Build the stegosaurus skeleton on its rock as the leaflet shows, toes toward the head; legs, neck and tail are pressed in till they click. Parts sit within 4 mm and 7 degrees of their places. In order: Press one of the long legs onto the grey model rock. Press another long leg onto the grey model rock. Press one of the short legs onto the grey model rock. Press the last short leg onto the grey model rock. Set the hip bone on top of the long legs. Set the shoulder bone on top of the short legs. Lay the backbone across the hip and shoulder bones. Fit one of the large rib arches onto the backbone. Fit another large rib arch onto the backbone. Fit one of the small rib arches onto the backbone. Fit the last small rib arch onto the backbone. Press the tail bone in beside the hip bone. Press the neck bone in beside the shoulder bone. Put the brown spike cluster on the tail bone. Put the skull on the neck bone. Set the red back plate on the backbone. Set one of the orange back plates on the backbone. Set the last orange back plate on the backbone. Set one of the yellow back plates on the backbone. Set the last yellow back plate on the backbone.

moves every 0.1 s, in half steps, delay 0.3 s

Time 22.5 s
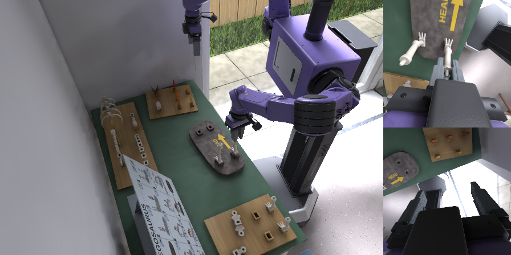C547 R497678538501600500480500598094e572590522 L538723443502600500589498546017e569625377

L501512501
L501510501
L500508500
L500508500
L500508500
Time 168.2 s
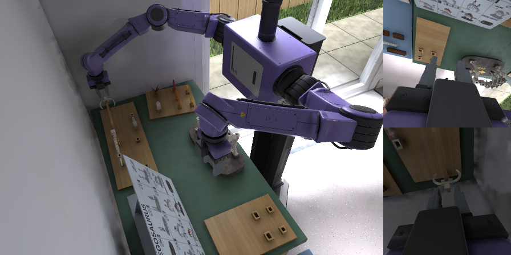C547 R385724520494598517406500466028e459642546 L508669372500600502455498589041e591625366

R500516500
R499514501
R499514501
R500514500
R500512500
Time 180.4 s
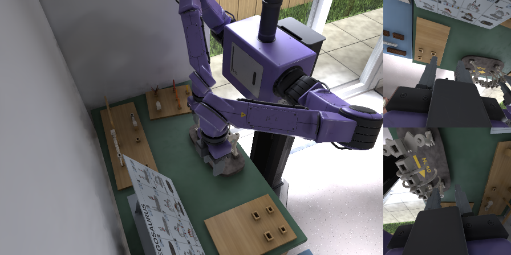C547 R497702450496599511409501459035e492601514 L507669372500600502455498589041e591625366

R395510505492506497500
R397512506493506499500
R397512506493506499500
R398514508493506499500
R397514509494506500500
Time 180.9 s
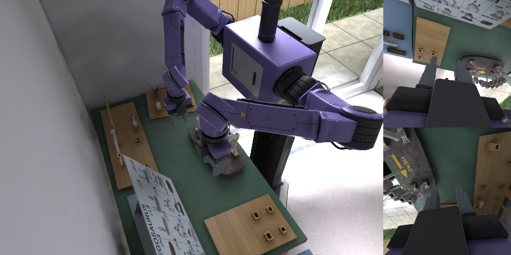C547 R478704451499600506407501462036e484605519 L508669372500600502455498589041e591625366

R397516515e459540518
R397518518497504500500
R398522522
R399524523
R401524525
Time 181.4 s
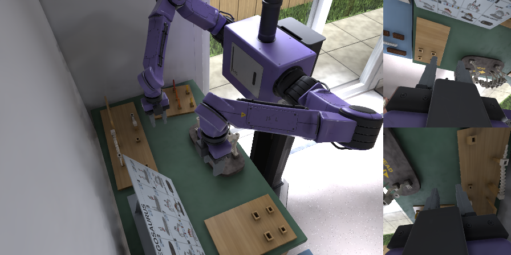C547 R455707453500600502406501466036e474614524 L508669372500600502455498589041e591625366

R401524525
R401522525
R399524526
R398524528
R398524528
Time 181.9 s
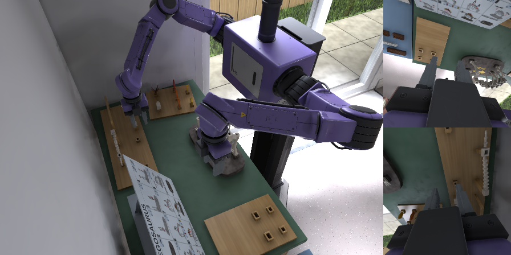C547 R437711457501600501406501467036e469621525 L508669372500600502455498589041e591625366

R402524526
R408524523
R421528519
R436532515
R459536510
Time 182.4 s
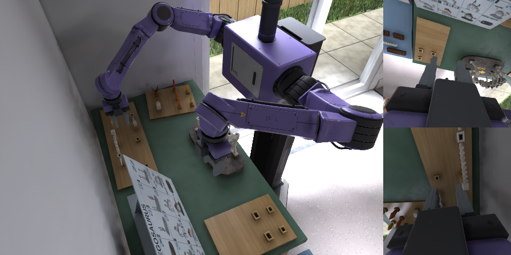C547 R415716462501600501406501467036e463634523 L507669372500600502455498589041e591625366

R477536505
R490534501
R497532500
R497526500
R500520500
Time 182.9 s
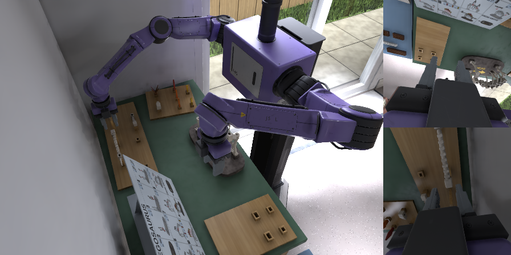C547 R404723465501600501406501467036e462643519 L507669372500600502455498589041e591625366

hold
hold
hold
hold
R500502500
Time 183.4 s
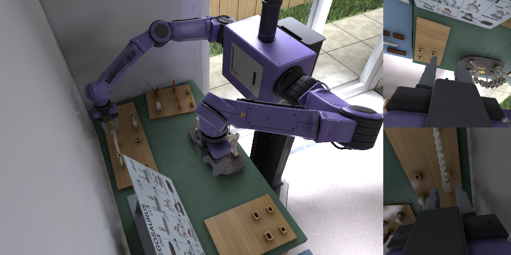C547 R404727465500600501406501467036e462645519 L507669372500600502455498589041e591625366

R500506500
R501512501
R503516500
R503520500
R501520501
R500520500
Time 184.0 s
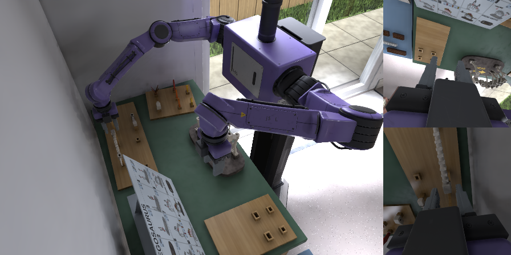C547 R404729465500600501406500467036e462646518 L507669372500600502455498589041e591625366

R500520500
R500516500
R500512500
R500508500
hold
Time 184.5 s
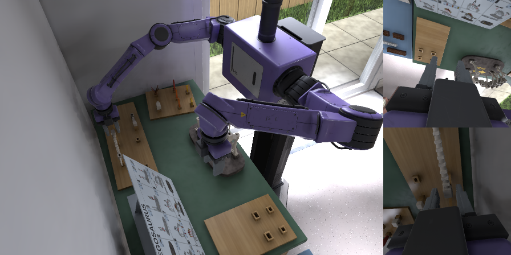C547 R404733465500600501406501467036e462648518 L507669372500600502455498589041e591625366

hold
hold
R500500500500500500464
hold
hold
hold
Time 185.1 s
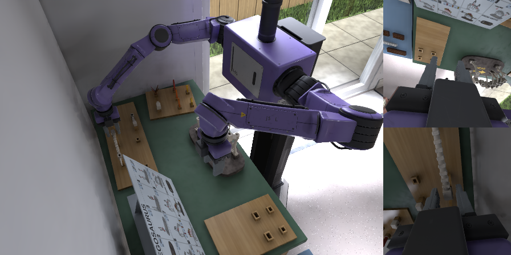C547 R404734465500600501406501467036e462649517 L507669372500600502455498589041e591625366

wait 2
R501498501
R501494501
R501488501
R501482501
R501476501
R500470500
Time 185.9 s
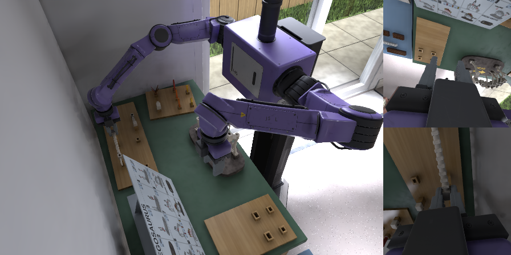C547 R404734465500600501406500467017e462649518 L507669372500600502455498589041e591625366

R500460500e500482511
R500452500
R500442500
R501436501
R511436500500498500500
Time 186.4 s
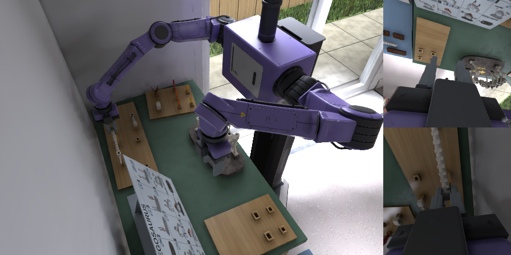C547 R404728465500600501406500467017e462645519 L507669372500600502455498589041e591625366

R525440500
R547450499500496500500
R568460498500494500500
R585468498499492499500
R596474501500492497500
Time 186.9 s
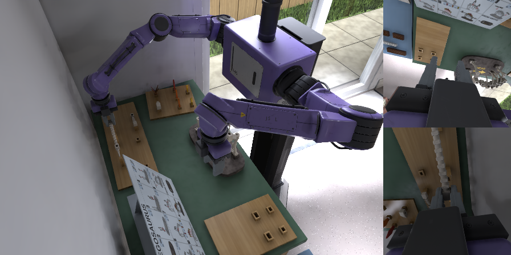C547 R406716465500600501406500466017e463636523 L507669372500600502455498589041e591625366

R603476499500492497500e518444538
R605478498501492499500
R606478496501492499500
R605478498501492499500
R605480498500492497500
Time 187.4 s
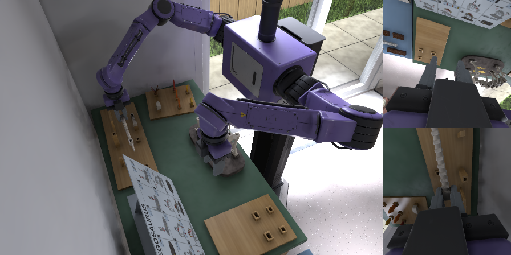C547 R421710465500600501408500462017e465625529 L508669372500600502455498589041e591625366

R605480498500492497500
R603480494499492499500e525462511
R602482487500494500500
R599484475
R598486465501496499500
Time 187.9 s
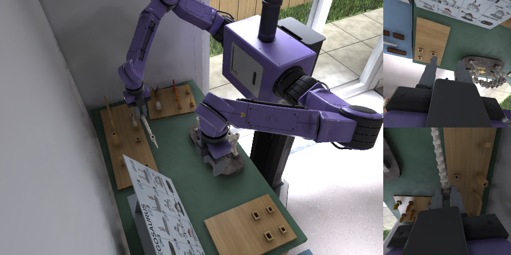C547 R442706464500600501410500457017e471615534 L508669372500600502455498589041e591625366

R595490457
R595492451e524484459
R594494450
R595494448
R594494450
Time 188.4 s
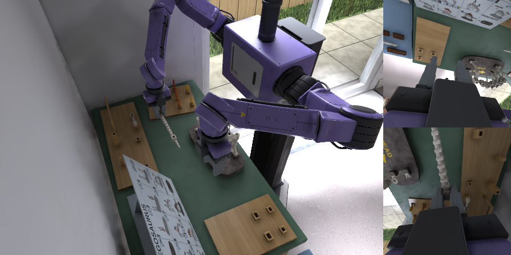C547 R464703458500600501411500454017e478607529 L508669372500600502455498589041e591625366

R594494450
R594494450
R594494450
R594492450
R592492451
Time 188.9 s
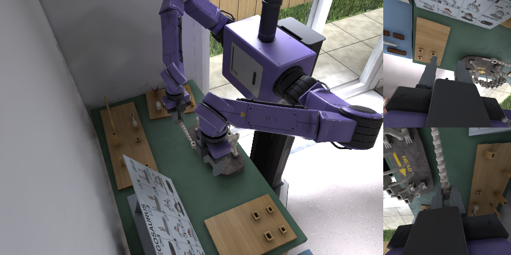C547 R481702449500600501411500453017e483605521 L507669372500600502455498589041e591625366

R591492453e537500452
R589494457
R586496468
R584498482
R578498499
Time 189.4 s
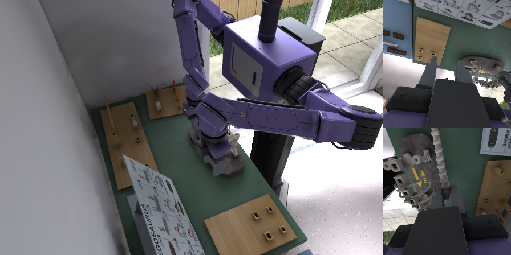C547 R501700437500600501411500454017e493603508 L508669372500600502455498589041e591625366

R575500510
R571500520
R568502520
R556506517
R547514513
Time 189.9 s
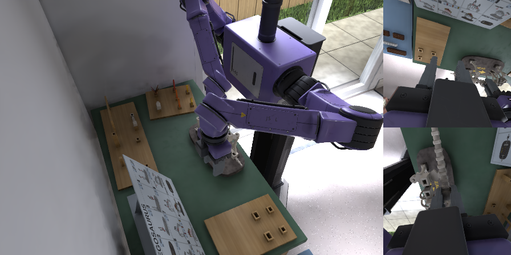C547 R518700435500600501411500453017e501601505 L508669372500600502455498589041e591625366

R531520509
R517522506
R507518504
R501514501
hold
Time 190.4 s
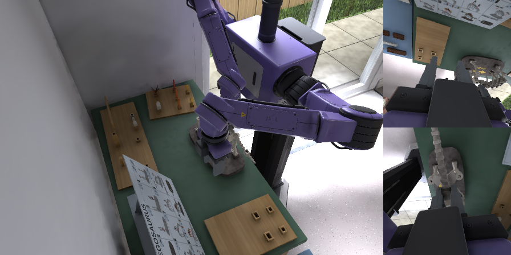C547 R528702438500600501412500453017e505600504 L508669372500600502455498589041e591625366

R500504500
hold
hold
Re482508501
Re459520501
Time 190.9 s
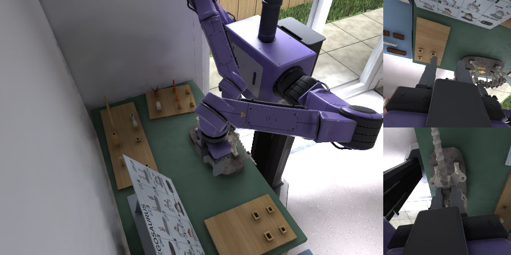C547 R528704438500600501412501453017e505600502 L508669372500600502455498589041e591625366

Re438534500
Re428544498
R500500500e425552498
R500502500e436550495
R500508500
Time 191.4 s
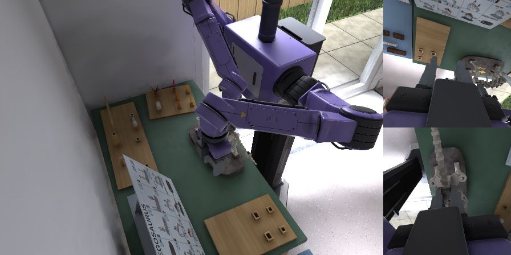C547 R529704438500600501412501453017e500603502 L508669372500600502455498589041e591625366

R501514499
R501524499
R501528499
R500528500
R500524500e497512491
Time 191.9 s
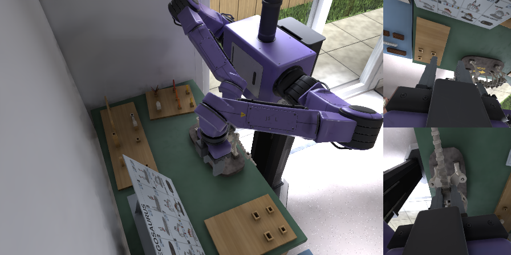C547 R528706438500600501412501453017e489611501 L507669372500600502455498589041e591625366

R500516500
R500512500
hold
R500512500500500500500
hold
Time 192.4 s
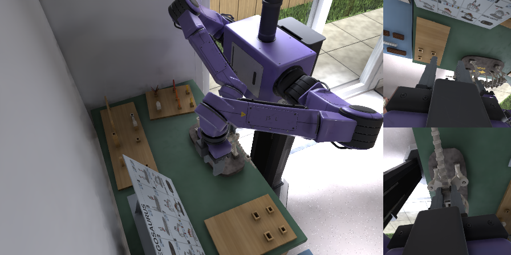C547 R529710438500600501411501454017e489613499 L508668372500600502455498589041e591625366

hold
hold
R500508500
R499504501
R499500501
R500496500
R500494500
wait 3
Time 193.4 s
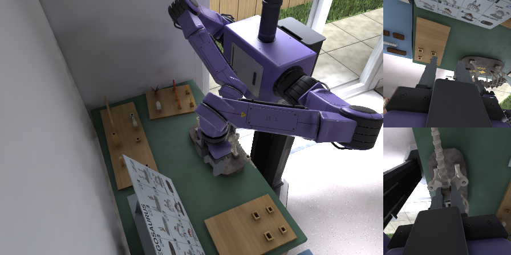C547 R529710438500600501411501454017e489613500 L508669372500600502455498589041e591625366

hold
R500502500
R500504500500500500509
hold
R500504500500500500515
R500502500500500500513
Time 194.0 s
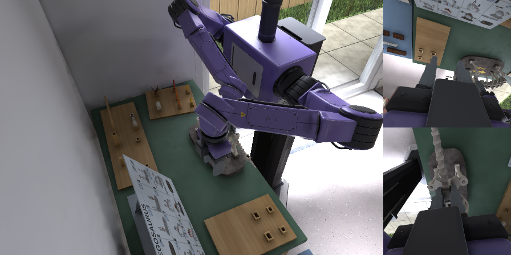C547 R529709438500600501411501454017e489613500 L507669372500600502455498589041e591625366

R501498501500500500506
R499474501
R499446501
R499426501e500476528
R500422500
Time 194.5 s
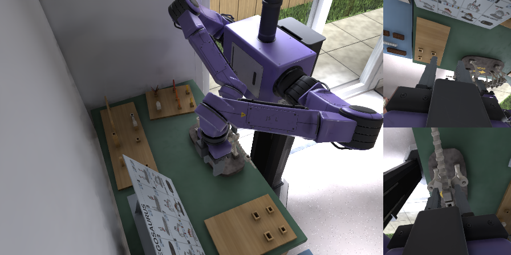C547 R529709438500600501411501454038e489613500 L508669372500600502455498589041e591625366

R500442500
hold
R500488500
hold
hold
